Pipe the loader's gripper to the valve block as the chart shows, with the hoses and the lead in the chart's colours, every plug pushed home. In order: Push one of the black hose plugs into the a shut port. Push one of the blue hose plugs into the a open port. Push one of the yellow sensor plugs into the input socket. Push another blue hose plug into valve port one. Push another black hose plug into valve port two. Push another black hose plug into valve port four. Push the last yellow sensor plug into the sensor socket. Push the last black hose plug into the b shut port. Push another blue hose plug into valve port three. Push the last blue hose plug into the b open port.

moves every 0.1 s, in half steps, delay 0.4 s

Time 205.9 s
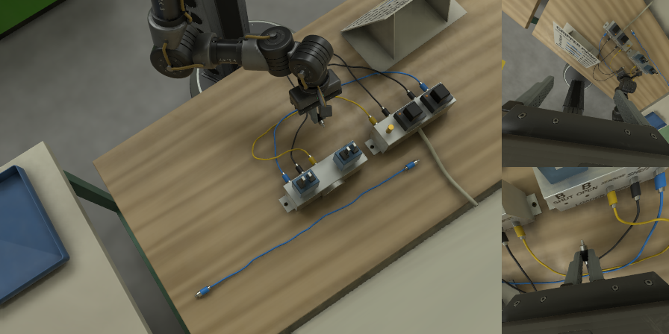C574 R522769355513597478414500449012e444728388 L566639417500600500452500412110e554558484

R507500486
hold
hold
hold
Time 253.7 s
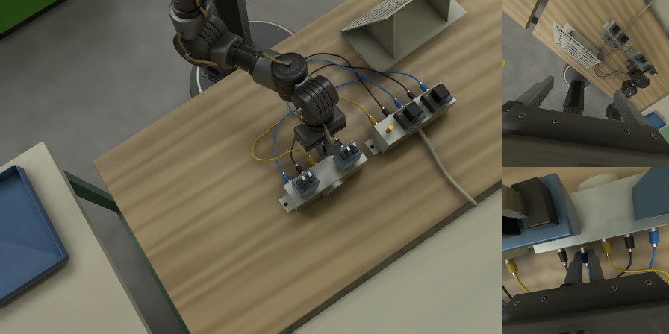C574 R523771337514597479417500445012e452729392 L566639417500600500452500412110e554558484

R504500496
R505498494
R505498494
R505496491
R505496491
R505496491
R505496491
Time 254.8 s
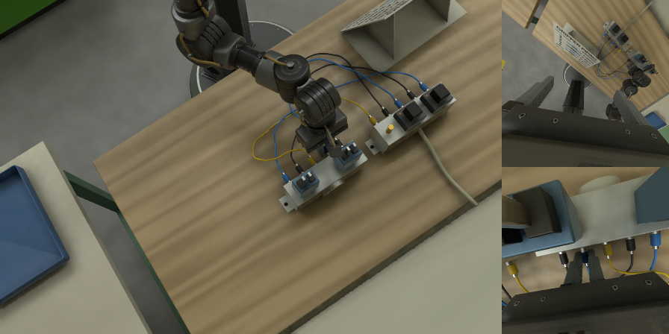C574 R524772337514597480417500445012e454729392 L566639417500600500452500412110e554558484

R506496487
R506494487
R506494487
hold
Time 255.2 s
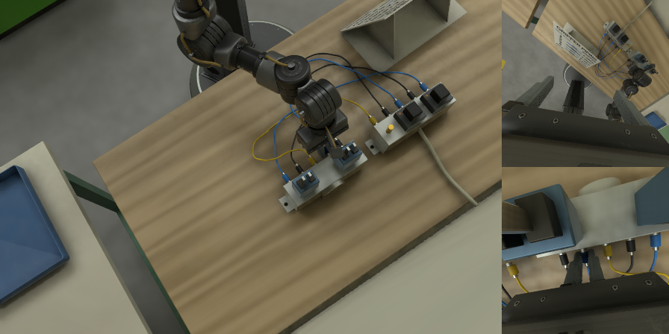C574 R524772336513597480417500445012e455729391 L566639418500600500452500412110e554558484

R507494486
hold
hold
R505494491
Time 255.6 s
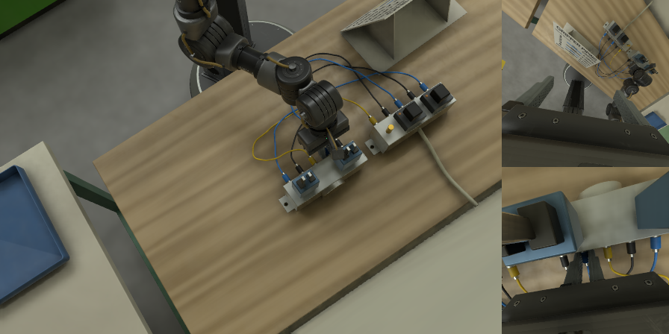C574 R524772336513597480417500445012e456729391 L566639418500600500452500412110e554558484

R501494494
R499496497
R497498501
R496498503
R496498504
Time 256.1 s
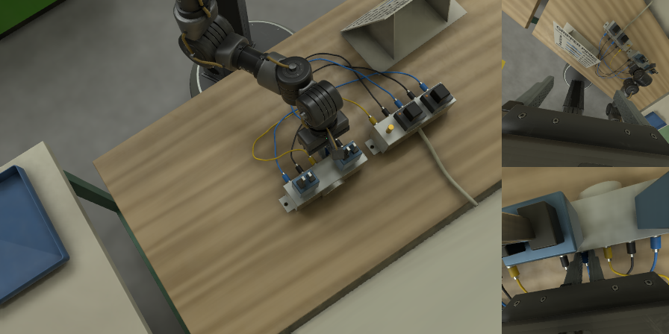C574 R524772336513597480417500445012e456729391 L566639417500600500452500412110e554558484

hold
hold
hold
R498498504
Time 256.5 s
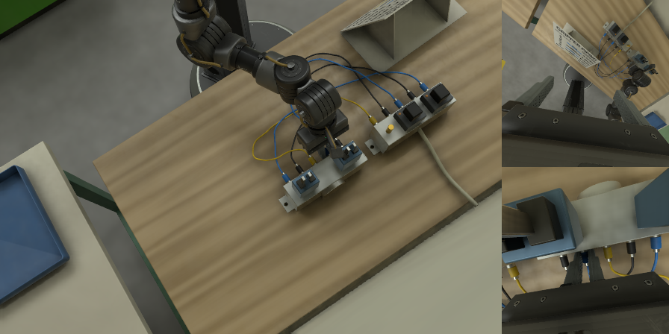C574 R524772336515597479417500445012e454729392 L567639417500600500452500412110e554558484

R499498502500500500514
R500498500500500500512
hold
hold
hold
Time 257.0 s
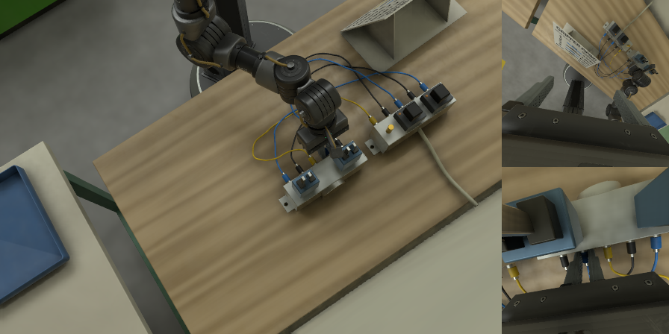C574 R524772336515597478417500445012e454729392 L567639417500600500452500412110e554558484

hold
R499498502
R498492504
R499484506
R497472505
R497464505
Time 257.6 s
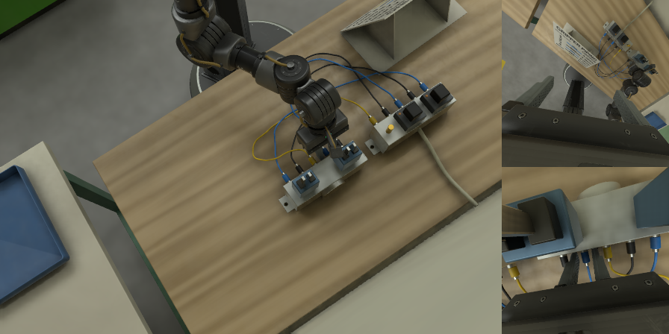C574 R524772335515597478417500445024e454729392 L566639417500600500452500412110e554558484

R496474503
hold
hold
hold
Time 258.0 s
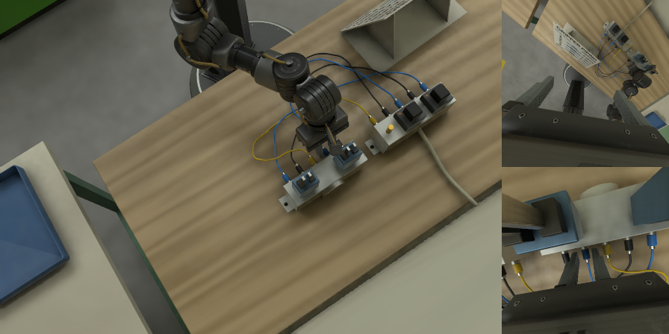C574 R524767337515596478417500445024e452729389 L566639417500600500452500412110e554558484

R494488504498500499500
R484474505496498498500
R473458504494498495500
R464450500492496494506
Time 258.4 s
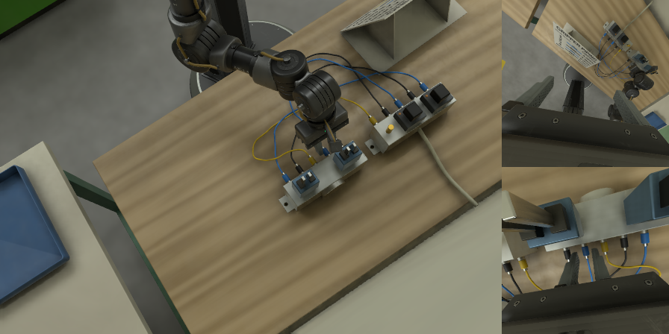C574 R523765337515597478417500445024e452728389 L566639417500600500452500412110e554558484

R455452495492496494500
R449458490493494496516
R443462480491492500500
R442468473487490503508
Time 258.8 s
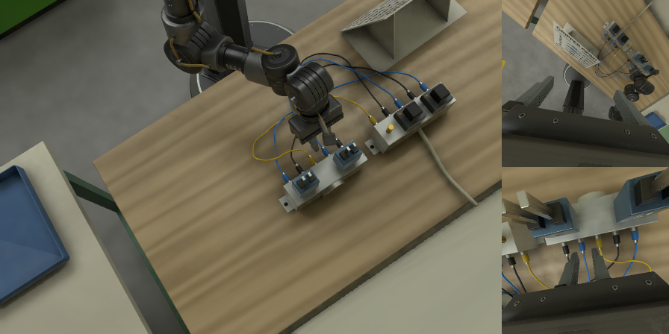C574 R520759337517595475417501444024e447728388 L567639417500600500452500412110e554558484

R434472467483488507500
R424474464481486511509
R423476461482486513500
R426480460482486513508
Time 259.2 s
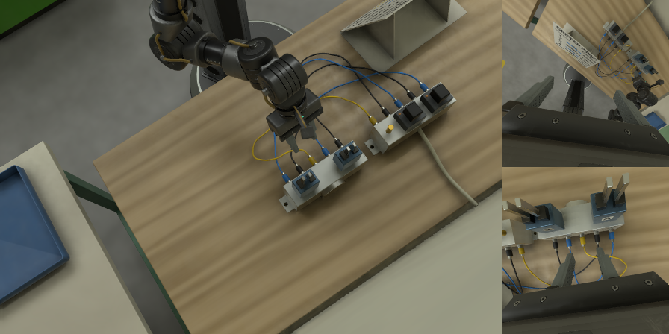C574 R509750335521593470420498440047e439728390 L566639417500600500452500412110e554558484

R430486460484486514500
R429492462487488513509
R432494461489490512500
R431496459490490515509
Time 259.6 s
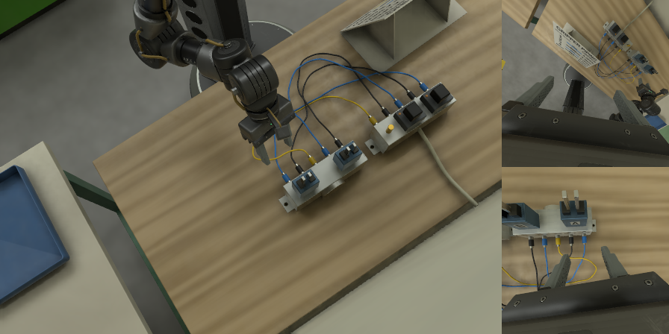C574 R493744327517590460428485433064e428726390 L566639417500600500452500412110e554558484

R431498459492490516500e490496502
R431498459494492517508e489496495
R434498458495494518500
R440500463497496519509
